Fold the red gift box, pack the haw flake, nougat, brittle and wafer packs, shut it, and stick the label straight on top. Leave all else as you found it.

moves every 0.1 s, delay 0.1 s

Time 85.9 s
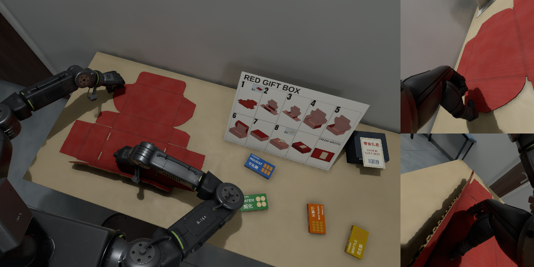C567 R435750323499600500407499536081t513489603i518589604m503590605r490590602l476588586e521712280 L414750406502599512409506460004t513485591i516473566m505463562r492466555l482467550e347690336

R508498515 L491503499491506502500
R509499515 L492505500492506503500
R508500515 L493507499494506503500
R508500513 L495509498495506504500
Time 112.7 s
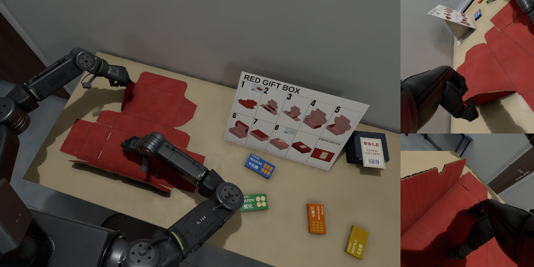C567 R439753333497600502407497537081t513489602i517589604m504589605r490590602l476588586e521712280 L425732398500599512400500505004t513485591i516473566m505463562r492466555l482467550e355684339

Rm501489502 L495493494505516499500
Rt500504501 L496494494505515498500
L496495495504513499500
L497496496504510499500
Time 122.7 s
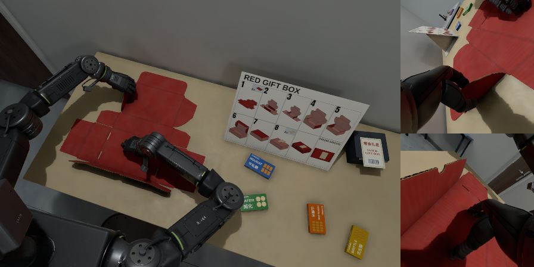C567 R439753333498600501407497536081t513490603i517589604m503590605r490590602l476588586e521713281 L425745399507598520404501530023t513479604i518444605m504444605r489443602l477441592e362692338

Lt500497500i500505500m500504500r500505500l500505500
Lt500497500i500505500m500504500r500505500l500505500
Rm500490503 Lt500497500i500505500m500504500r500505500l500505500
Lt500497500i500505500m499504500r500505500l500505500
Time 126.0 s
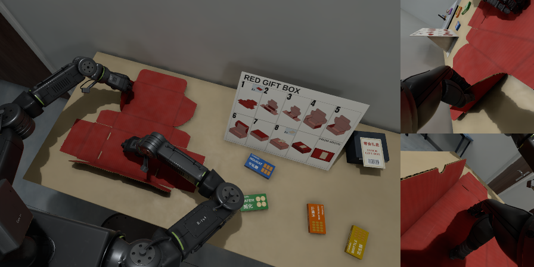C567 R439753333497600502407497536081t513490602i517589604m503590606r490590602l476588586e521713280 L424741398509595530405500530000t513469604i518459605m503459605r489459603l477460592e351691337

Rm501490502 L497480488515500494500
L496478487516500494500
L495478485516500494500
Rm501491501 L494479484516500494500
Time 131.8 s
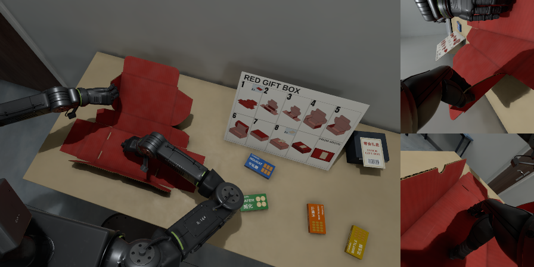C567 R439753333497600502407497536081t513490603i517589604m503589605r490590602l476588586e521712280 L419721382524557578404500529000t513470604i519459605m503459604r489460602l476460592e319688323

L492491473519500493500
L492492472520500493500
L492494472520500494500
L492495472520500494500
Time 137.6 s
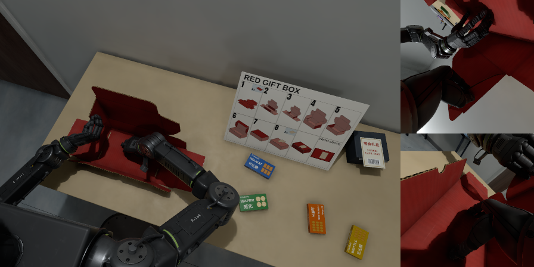C567 R439753333498600501407497536081t513490603i517589604m503590605r490590602l476588586e515695277 L410717354529486595404500529000t513469604i516459605m503459604r489459602l476459592e329717262

hold
L500501499
hold
L500501500
hold
hold
Rm500495502
Lt501477490i501507498m501505498l499502499
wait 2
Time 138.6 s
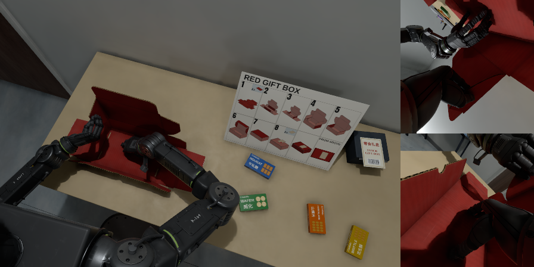C567 R439753333497600502407497536081t513490603i517589604m503590605r490590602l476588586e515695277 L411717354529486595404500529000t512469604i518459605m504459605r489459602l476460592e329717262

Rm501495502
hold
R500500500500500500500
R503497498499500499500
R507494495498501497500
R517490489
R527485483498500497500t500497500m499500500
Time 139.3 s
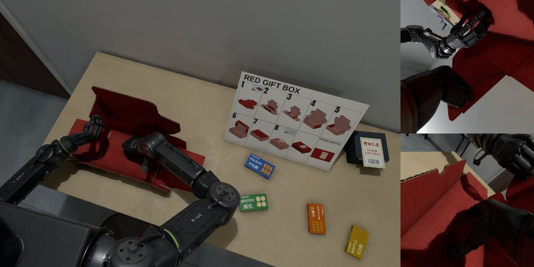C567 R440752332499600500407499537081t513494603i517589604m504586607r490590602l476588586e517694276 L411717355529486595404500529000t512469604i518459605m504459605r489459602l476460592e329717262

R536485479t499496500m499504499
R540487476499498499500m499504498
R542490475499497500500
R543491475
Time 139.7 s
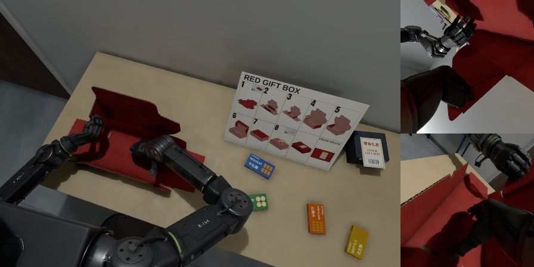C567 R452747325501600500407501536081t513490603i517589604m503588606r490590602l477588586e527688267 L411717354529486595404500529000t512470604i518459605m504459605r489459602l476460592e329717262

R544492477499497500500m500501500
R545493479
R546496481 Lt502477489l500502499
R547498482
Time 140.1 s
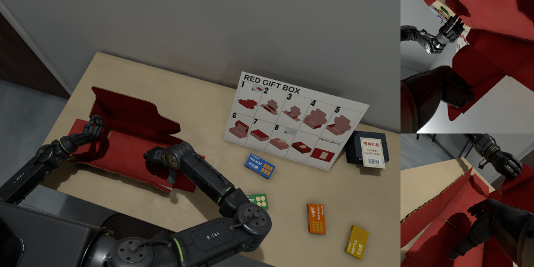C567 R467745318501600499406501533081t513490603i517589604m503590605r490590602l477588586e535681256 L411717354529486595404500529000t512470604i518459605m504459605r489459602l476460592e329717262

R547499484
R547499484
R544499485
R539499487
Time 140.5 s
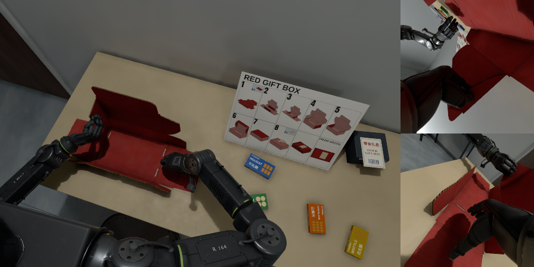C567 R483744312500600499406501533081t513490603i517589604m503590605r490590602l477588586e540674246 L411717354529486595404500529000t512470604i518459605m504459605r489459602l476460591e329717262

R531499490
R523499492
R514499495
R507500497
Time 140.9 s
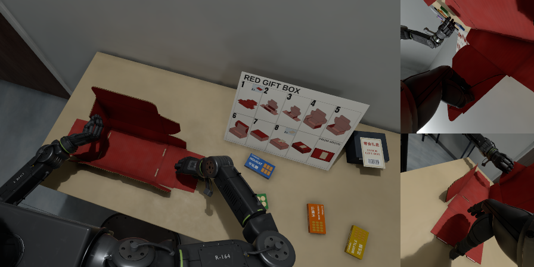C567 R494744309500600499406501533081t513490603i517589604m503590605r490590602l477588586e541671241 L411717354529486595404500529000t512470604i518459605m504459605r489459602l476460591e329717262

hold
Lt503477490i499507497m500505497
hold
hold
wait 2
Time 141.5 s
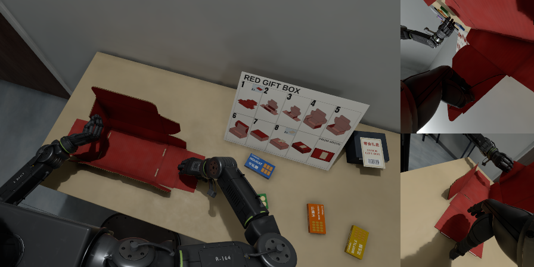C567 R495744309501600498406501533081t513490603i517589604m503590605r490590602l477588586e541671241 L411717354529486595404500529000t513470604i518460605m503459604r489460602l476460591e329717262

hold
R498500500
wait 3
L499501496499500500500
L498501494497500500500
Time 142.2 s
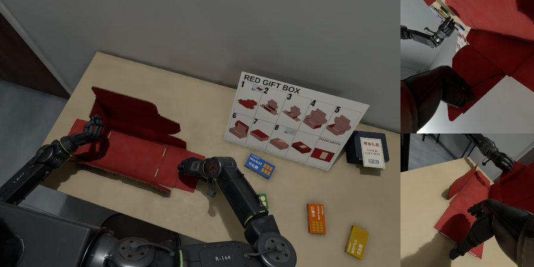C567 R495744309501600498406501533081t513490603i517589604m503590605r490590602l477588586e541671241 L411717354529486595404500529000t513470604i518460605m503459604r489460602l476460591e329717262

L497502490496501501500t502479491r501503499l499501500
L496503489494501501500t502480492i498506498m501504498l498501500
L496503486493500502500r501502499
L495504486492500502500t502481492i499505498m501503498
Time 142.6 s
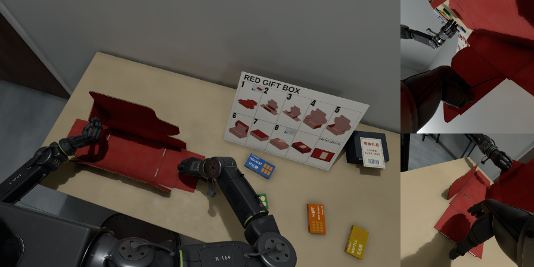C567 R495744309501600498406501533081t513490603i517589604m503590605r490590602l477588586e541671241 L410718351529492595404500530000t512470604i517459605m503459604r490459602l476460592e324714262

L495504485492500502500t503481493i500505498
L495505484492500502500r500502499
L495506484492500502500
L495506484491500502500
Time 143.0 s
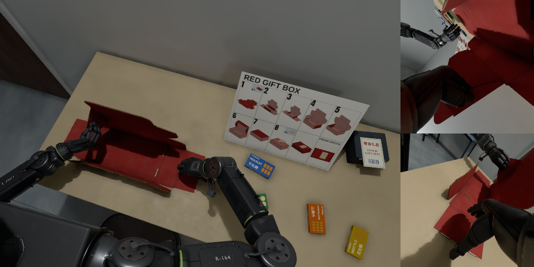C567 R495744309501600498406501533081t513490603i517589604m503590605r490590602l477588586e541671241 L409720346529502596404500529000t511470604i518459605m504459604r489459602l476459592e316709265

L494506485491501502500
L495506486491501502500
L495506488493500502500
L496505491494500502500
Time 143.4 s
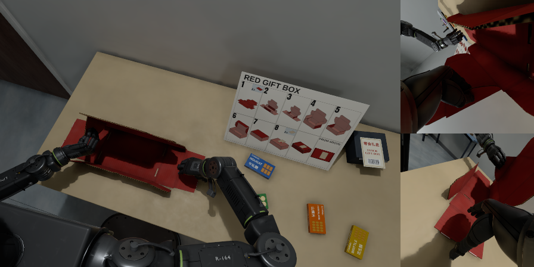C567 R495744309501600498406501533081t513490603i517589604m503590605r490590602l477588586e541671241 L407722342529511595404500529000t511470604i518459605m504459604r489459602l476459592e310703268

hold
Lt505482493m500503499
L499501499
hold
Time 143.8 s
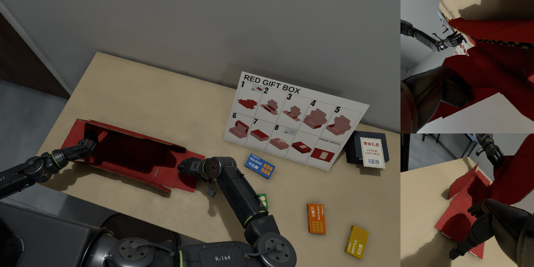C567 R495744309501600498406501533081t513490603i517589604m503590605r490590602l477588586e541671242 L406723340529515595404500530000t511470604i518459605m503458604r489459602l476459592e309701269

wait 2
L499501499
L498502497498500500500
L498503495497500500500
L498504494496500501500
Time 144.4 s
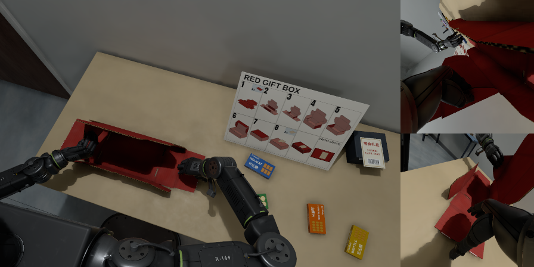C567 R495744309501600498406501533081t513490603i517589604m503590605r490590602l477588586e541671242 L406724340529516594404500530000t511470604i518458605m503458604r489459602l476459592e308700269

L498504494496500501500t506482493l500502499
L498504495496500501500
L497504495496500501500
L497505495496500501500
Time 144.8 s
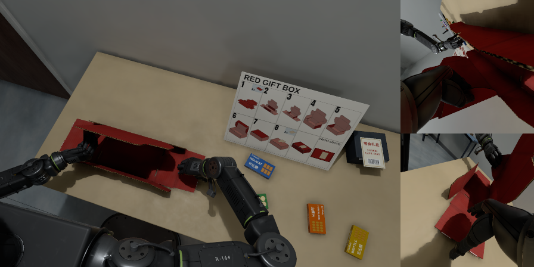C567 R495744309501600499406501533081t513490603i517589604m503590605r490590602l477588586e541671242 L406725338529520594404500529000t512469604i518458605m503458604r489459602l476460591e307698271

L497505494496500501500
L498505495496500501500
L498505495496500501500
L497505495496500501500
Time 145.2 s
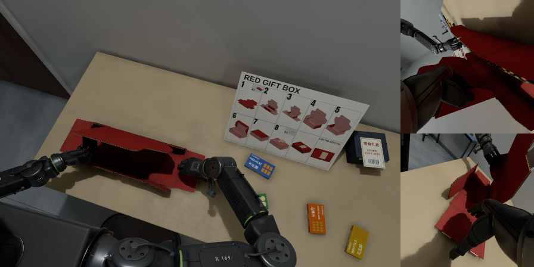C567 R495744309501600498406501533081t513490603i517589604m503590605r490590602l477588586e541671242 L405727336528525593404500529000t512469604i518458605m503458604r489459602l476460591e305697272

L497505495496500501500
L497505495495500500500
L498505496495500500500
L498505495496500501500
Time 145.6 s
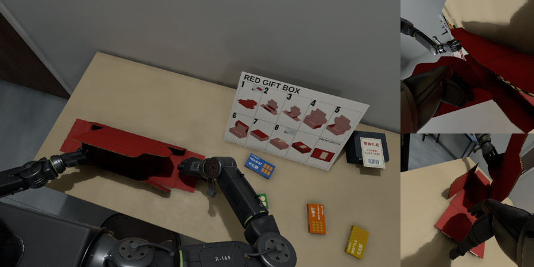C567 R495744309501600498406501533081t513490603i517589604m503590605r490590602l477588586e541671242 L404729334528530591404500529000t513469604i518458606m503458605r489459602l476460591e304695273

L498505496496500501500
L498505496496500501500
L498505496i499508497m500504498l499501500
L498505495
